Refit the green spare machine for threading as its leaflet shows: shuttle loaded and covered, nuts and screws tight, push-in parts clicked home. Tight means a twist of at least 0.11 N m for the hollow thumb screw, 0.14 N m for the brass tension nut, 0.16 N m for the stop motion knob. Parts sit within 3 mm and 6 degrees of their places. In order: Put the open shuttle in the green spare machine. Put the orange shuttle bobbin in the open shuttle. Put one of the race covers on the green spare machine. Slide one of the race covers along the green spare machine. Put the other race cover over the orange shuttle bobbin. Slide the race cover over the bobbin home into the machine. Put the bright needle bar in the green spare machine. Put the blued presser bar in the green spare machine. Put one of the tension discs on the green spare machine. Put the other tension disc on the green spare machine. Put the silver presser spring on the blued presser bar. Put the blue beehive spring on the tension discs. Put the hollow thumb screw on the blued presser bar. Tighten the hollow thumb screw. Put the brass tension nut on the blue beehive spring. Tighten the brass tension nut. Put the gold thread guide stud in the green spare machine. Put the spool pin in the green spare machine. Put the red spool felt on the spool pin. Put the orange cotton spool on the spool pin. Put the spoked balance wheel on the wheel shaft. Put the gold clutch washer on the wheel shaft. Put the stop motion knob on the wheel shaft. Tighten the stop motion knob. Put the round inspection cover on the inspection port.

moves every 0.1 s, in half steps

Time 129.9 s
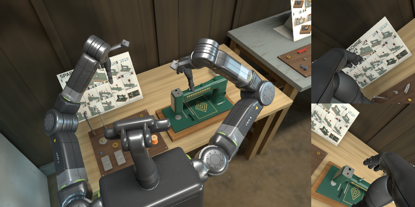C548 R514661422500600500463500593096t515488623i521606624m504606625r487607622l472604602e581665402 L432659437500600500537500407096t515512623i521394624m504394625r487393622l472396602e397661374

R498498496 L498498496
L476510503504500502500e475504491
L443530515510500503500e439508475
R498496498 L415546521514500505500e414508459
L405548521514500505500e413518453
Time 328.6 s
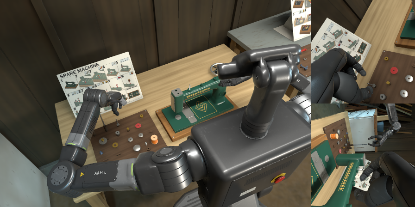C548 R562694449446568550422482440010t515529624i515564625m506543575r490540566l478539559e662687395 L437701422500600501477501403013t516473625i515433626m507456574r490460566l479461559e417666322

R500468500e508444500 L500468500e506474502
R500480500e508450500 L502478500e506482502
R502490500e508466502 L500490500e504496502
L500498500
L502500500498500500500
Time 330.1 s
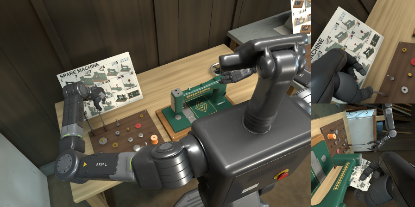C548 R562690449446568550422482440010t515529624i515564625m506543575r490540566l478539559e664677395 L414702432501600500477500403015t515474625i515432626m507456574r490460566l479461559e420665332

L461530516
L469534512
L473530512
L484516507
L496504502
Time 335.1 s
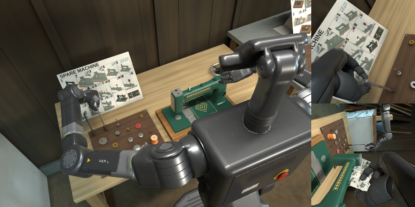C548 R562690449446568549422482440010t515529624i515564625m506543575r490540566l478539559e664677395 L406709434500600500477500403001t515465624i516443625m507455563r490458556l478458551e422667338

L500460498
L500460498
L502458500
L508460498
L516458497500502500500
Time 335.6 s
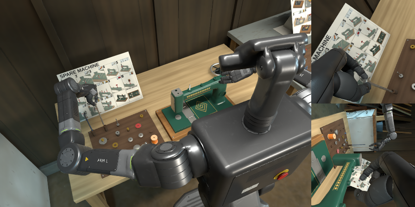C548 R562690449446568549422482440010t515529624i515564625m506543575r490540566l478539559e664677395 L406700434500600500477500403001t515465624i516443625m507455562r490458556l478458550e421664338

L524456499500504500500e494480498
L528454498500506500500
L528454498500506500500
L528456500
L540454502500506500500
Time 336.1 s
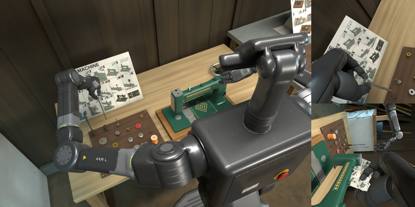C548 R562690449446568549422482440010t515529624i515564625m506543575r490540566l478539559e664677395 L414687434500600500473500404001t515465624i516443625m507455562r490458556l478458550e420660338

L562452501500510500500
L580450502500512500500
L586448501500512498500
L586448501500510498500
L582446501500510500500
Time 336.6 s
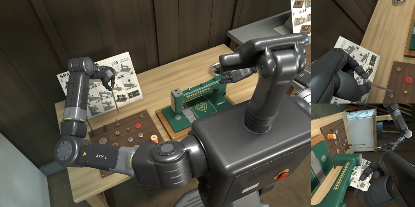C548 R562690449446568549422482440010t515529624i515564625m506543575r490540566l478539559e664677395 L432676435500600500465500406001t515464624i516443625m507455562r490458556l478458550e420657341

L582448499500512500500t502489497r500499500
L582450499500512500500
L582450499500512498500
L582448501500512498500
L582448501500512500500e514476543
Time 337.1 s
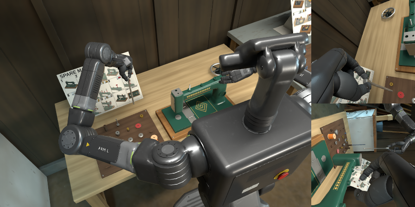C548 R562690449446568549422482440010t515529624i515564625m506543575r490540566l478539559e664677395 L455662436501600500454501411000t516464624i516443625m507455562r490457556l478458550e422654350

L582450501500510500500e517472545
L580456504500510500500
L581470508500510498500
L577482510500510498500
L577486510500510500500
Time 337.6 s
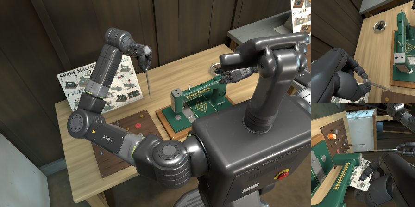C548 R562691449446568549422481440010t515529624i515564625m506543575r490540566l478539559e664676395 L476654438501600500446500416000t516464624i516443625m507455562r490457556l478458550e428649362

L577486508500510500500
L577486508500510500500
L577484508500510500500
L577484508500510500500
L566488506
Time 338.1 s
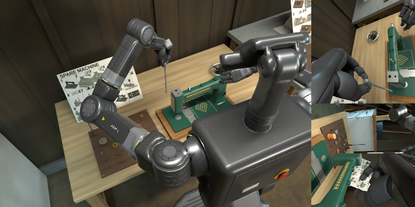C548 R562691449446568549422481440010t515529624i515564625m506543575r490540566l478539559e664676395 L496651440500600499439500421000t516464624i516443625m507455562r490457556l478458550e436647374

L546494505502504498500
L532500502
L528502502
L528502502500500500500
L528498504
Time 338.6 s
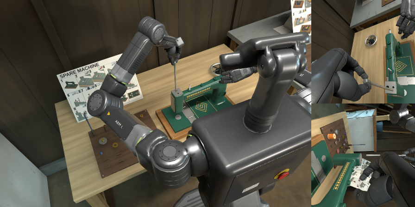C548 R562690449446568549422482440010t515529624i515564625m506543575r490540566l478539559e664676395 L505651442501600500438500421000t516464624i516443625m507455562r490457556l478458550e442646379

L524498503
hold
hold
hold
hold
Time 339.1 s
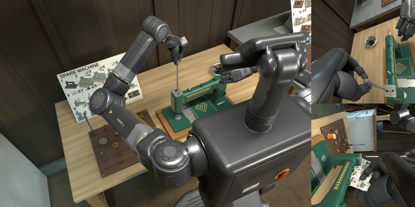C548 R562690449446568549422481440010t515529624i515564625m506543575r490540566l478539559e664676395 L508651443501600500438500421000t516464624i516443625m507455562r490457556l478458550e443646380

hold
hold
hold
hold
L496498494
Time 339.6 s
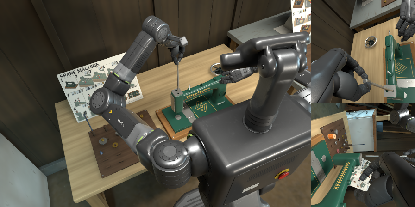C548 R562691449446568549422481440010t515529624i515564625m506543575r490540566l478539559e664676395 L508651443501600500438500421000t516464624i516443625m507455562r490457556l478458550e443646380

hold
hold
hold
L502502498
L502508500
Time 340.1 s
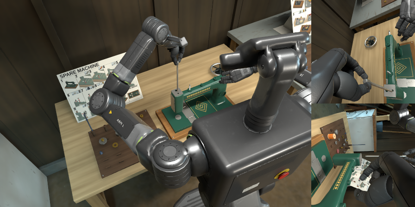C548 R562690449446568549422481440010t515529624i515564625m506543575r490540566l478539559e664676395 L508652443501600500438500421000t516464624i516443625m507455562r490457556l478458550e443646380

L502512500
L502512498
L502512498
L500510500
L500506498
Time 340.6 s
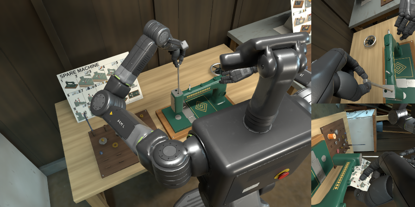C548 R562691449446568549422481440010t515529624i515564625m506543575r490540566l478539559e664676395 L509655443501600500438500421000t516464624i516443625m507455562r490457556l478458550e443648380

hold
hold
L498496498
hold
hold
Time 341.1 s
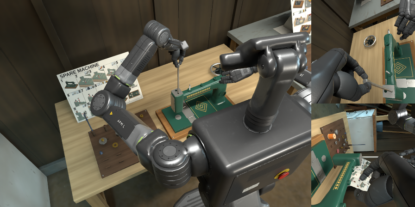C548 R562690449446568549422481440010t515529624i515564625m506543575r490540566l478539559e664676395 L509656443501600500438500421000t516464624i516443625m507455562r490457556l478458550e443648380

hold
L498498498
L496500498
L496500500
L496502498
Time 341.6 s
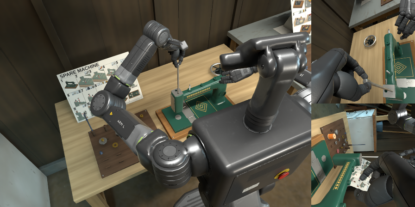C548 R562690449446568549422481440010t515529624i515564625m506543575r490540566l478539559e664676395 L508656444501600500438500421000t516464624i516443625m507455562r490457556l478458550e443649380

L498504498
L500506496
L500506496
L500506496
L498504498
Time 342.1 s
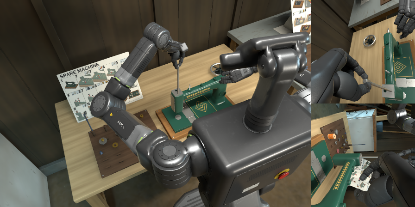C548 R562690449446568549422481440010t515529624i515564625m506543575r490540566l478539559e664676395 L508658443501600500438500421000t516464624i516443625m507455562r490457556l478458550e443650380

L498504498
L498506498
L500510496
L498510496
L498510496
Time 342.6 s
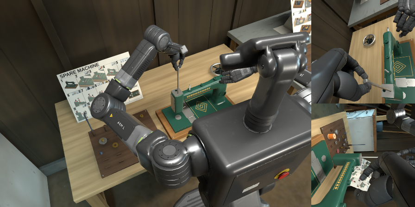C548 R562691449446568549422481440010t515529624i515564625m506543575r490540566l478539559e664676395 L508660444501600500438500421000t516464624i516443625m507455562r490457556l478458550e443651379

L498510496
L498512496
L498510498
L498510498
L498510498
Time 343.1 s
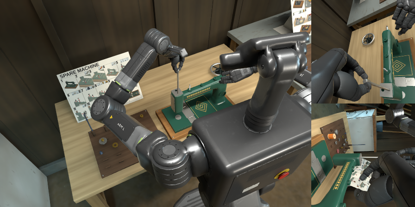C548 R562690449446568549422481440010t515529624i515564625m506543575r490540566l478539559e664676395 L508664444501600500438500421000t516464624i516443625m507455562r490457556l478458550e442653378

L498510496
L498508496
L500510498
L500510498
L500510498e496500498
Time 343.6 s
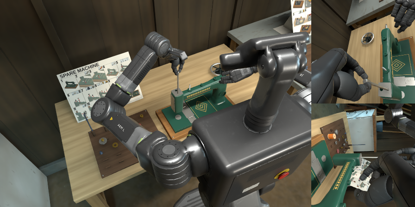C548 R562690449446568549422481440010t515529624i515564625m506543575r490540566l478539559e664676395 L508667444501600500438500421000t516464624i516443625m507455562r490457556l478458550e442655377

L498508496
L498510496
L498510498
L498510498
L498510498
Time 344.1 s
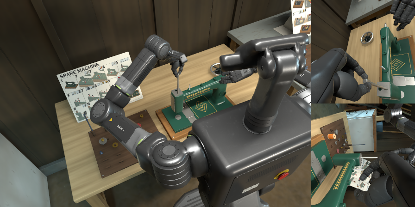C548 R562690449446568549422481440010t515529624i515564625m506543575r490540566l478539559e664677395 L508670444501600500438500421000t516464624i516443625m507455562r490457556l478458550e441656377

L498512498
L498512498
L498510498
L498510498
L500512498
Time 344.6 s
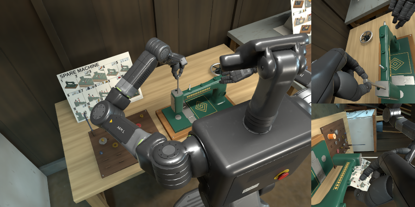C548 R562690449446568549422481440010t515529624i515564625m506543575r490540566l478539559e664677395 L508673444501600500438500421000t516464624i516443625m507455562r490457556l478458550e441658376

L500512498
L498512498
L496510498
L498512498
L498512498
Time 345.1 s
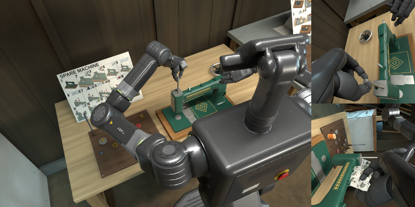C548 R562690449446568549422481440010t515529624i515564625m506543575r490540566l478539559e664677395 L508676443501600500438500421000t516464624i516443625m507455562r490457556l478458550e441660375

L498512498
L498510498
L498510498
L498510498
L498510498
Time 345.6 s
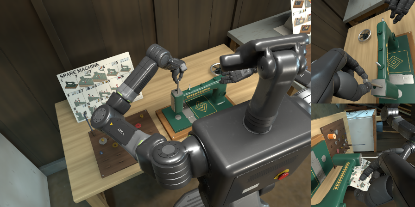C548 R562690449446568549422481440010t515529624i515564625m506543575r490540566l478539559e664677395 L508679443501600500438500421000t516464624i516443625m507455562r490457556l478458550e441662374

L498510498
L498510498
L500510498
L500510500
L500510500
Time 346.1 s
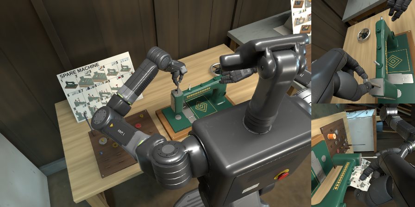C548 R562690449446568549422481440010t515529624i515564625m506543575r490540566l478539559e664677395 L508682443501600500438500421000t516464624i516443625m507455562r490457556l478458550e441663374

L498510498
L498512498
L498512498t499489496
L498512498
L498510498
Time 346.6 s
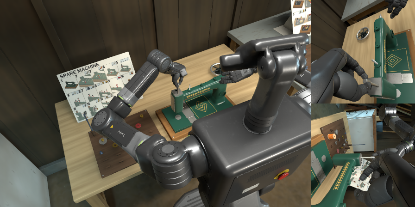C548 R562690449446568549422481440010t515529624i515564625m506543575r490540566l478539559e664677395 L508686443501600500438500421000t516464624i516443625m507455562r490457556l478458550e441665373

L498510500
L498510500
L498512500
L498494498
hold
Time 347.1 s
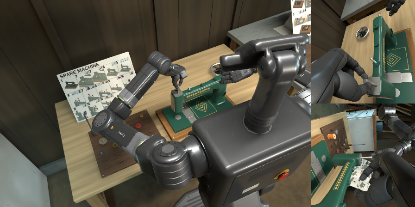C548 R562690449446568549422481440010t515529624i515564625m506543575r490540566l478539559e664677395 L508687443501600500438500421001t516465624i516443625m507455562r490457556l478458550e441666372

hold
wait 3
L498500498
L496504498
L496508498
L498512498
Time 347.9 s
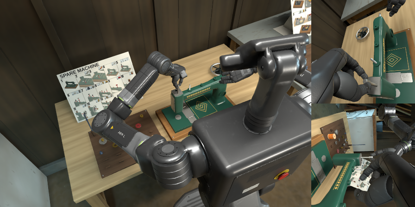C548 R562690449446568549422481440010t515529624i515564625m506543575r490540566l478539559e664677395 L508688443501600500438500421001t516465624i516443625m507455562r490457556l478458550e441666372

L498512498
L498510498
L498510498
L498510498
L498510498
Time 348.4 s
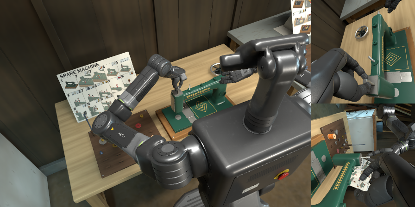C548 R562690449446568549422481440010t515529624i515564625m506543575r490540566l478539559e664677395 L508691443501600500438500421001t515465624i516443625m507455562r490457556l478458550e441668371

L498510498
L498512498
L498512498
L498510498
L498508498
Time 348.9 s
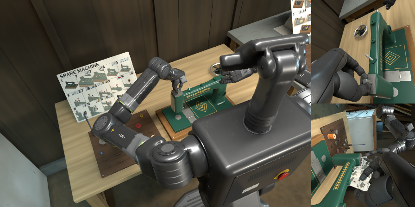C548 R562690449446568549422481440010t515529624i515564625m506543575r490540566l478539559e664677395 L508694443501600500438500421001t515465624i516443625m507455562r490457556l478458550e441670370

L498506498
L500504500
L500504500
L500504500
L498504500
